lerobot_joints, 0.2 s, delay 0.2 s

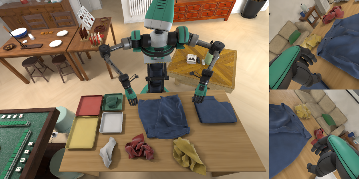R joints 104 68 -108 106 79 -39 17, 543 -240 194, 8 4 -100, 89 45 9, 35, tips 15 22 124, 21 72 125, 4 72 125, -12 72 121, -28 73 109. L joints 69 68 -68 105 73 -50 11, 546 247 195, 8 -4 -100, -89 46 -8, 34, tips 15 -23 124, 21 -71 125, 4 -71 125, -12 -72 121, -28 -74 109. Torso joints 286. Base. Camera 1128 -149 1108, -61 -8 -79, -1 100 -9
{"right_j1.pos": 103.5, "right_j2.pos": 68.2, "right_j3.pos": -108.0, "right_j4.pos": 106.5, "right_j5.pos": 78.9, "right_j6.pos": -38.8, "right_j7.pos": 17.0, "right_grip.pos": 36, "right_thumb_x.pos": 14.7, "right_thumb_y.pos": 22.1, "right_thumb_z.pos": 124.0, "right_index_x.pos": 21.3, "right_index_y.pos": 71.7, "right_index_z.pos": 125.1, "right_middle_x.pos": 4.1, "right_middle_y.pos": 71.7, "right_middle_z.pos": 125.2, "right_ring_x.pos": -12.2, "right_ring_y.pos": 71.7, "right_ring_z.pos": 121.5, "right_little_x.pos": -27.9, "right_little_y.pos": 73.5, "right_little_z.pos": 109.2, "left_j1.pos": 69.3, "left_j2.pos": 67.9, "left_j3.pos": -67.6, "left_j4.pos": 105.3, "left_j5.pos": 73.3, "left_j6.pos": -49.8, "left_j7.pos": 10.8, "left_grip.pos": 35, "left_thumb_x.pos": 15.1, "left_thumb_y.pos": -22.6, "left_thumb_z.pos": 124.3, "left_index_x.pos": 21.2, "left_index_y.pos": -71.5, "left_index_z.pos": 125.1, "left_middle_x.pos": 3.7, "left_middle_y.pos": -71.4, "left_middle_z.pos": 125.4, "left_ring_x.pos": -12.5, "left_ring_y.pos": -71.5, "left_ring_z.pos": 121.2, "left_little_x.pos": -27.8, "left_little_y.pos": -73.8, "left_little_z.pos": 109.0, "t1.pos": 285.9, "forward.pos": 0.0, "left.pos": 0.0, "turn_left.pos": 0.0}

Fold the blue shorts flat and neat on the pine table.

{"right_j1.pos": 104.0, "right_j2.pos": 78.8, "right_j3.pos": -106.6, "right_j4.pos": 117.8, "right_j5.pos": 83.5, "right_j6.pos": -44.9, "right_j7.pos": 7.5, "right_grip.pos": 36, "right_thumb_x.pos": 14.6, "right_thumb_y.pos": 22.2, "right_thumb_z.pos": 124.0, "right_index_x.pos": 20.4, "right_index_y.pos": 71.9, "right_index_z.pos": 124.9, "right_middle_x.pos": 4.1, "right_middle_y.pos": 71.6, "right_middle_z.pos": 125.2, "right_ring_x.pos": -12.2, "right_ring_y.pos": 71.7, "right_ring_z.pos": 121.5, "right_little_x.pos": -27.9, "right_little_y.pos": 73.6, "right_little_z.pos": 109.2, "left_j1.pos": 66.7, "left_j2.pos": 78.1, "left_j3.pos": -66.4, "left_j4.pos": 117.2, "left_j5.pos": 79.8, "left_j6.pos": -51.2, "left_j7.pos": 5.4, "left_grip.pos": 35, "left_thumb_x.pos": 14.9, "left_thumb_y.pos": -22.5, "left_thumb_z.pos": 124.3, "left_index_x.pos": 21.3, "left_index_y.pos": -71.3, "left_index_z.pos": 125.1, "left_middle_x.pos": 3.7, "left_middle_y.pos": -71.3, "left_middle_z.pos": 125.4, "left_ring_x.pos": -12.5, "left_ring_y.pos": -71.5, "left_ring_z.pos": 121.2, "left_little_x.pos": -27.8, "left_little_y.pos": -73.8, "left_little_z.pos": 108.9, "t1.pos": 285.9, "forward.pos": 0.1, "left.pos": 0.0, "turn_left.pos": 0.0}
